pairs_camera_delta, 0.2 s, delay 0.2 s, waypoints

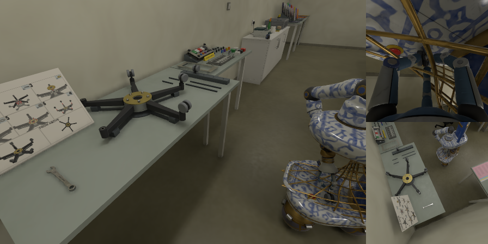R 881 388 1097, 8 99 7, 80 -2 -60, 28, tips 0 -23 145, 19 11 145, -19 11 145. Base. Camera 1296, -3 -83 -56

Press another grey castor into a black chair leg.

position x=+3 y=+14 z=+0 rotation rx=-0.1 ry=-0.1 rz=+2.7 grip=-2 thumb thumb_x=+0 thumb_y=+3 thumb_z=+0 index index_x=-2 index_y=-1 index_z=+0 middle middle_x=+3 middle_y=-1 middle_z=+0 | base forward=+1 left=+0 turn_left=+0.0
